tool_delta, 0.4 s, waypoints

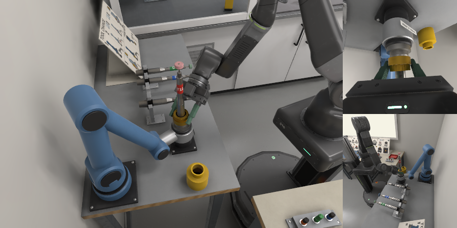R -3 598 518, -46 58 -67, 82 0 -57, 58. Camera 758, -4 75 67, 100 6 0

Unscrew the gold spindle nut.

R500501501445500461491
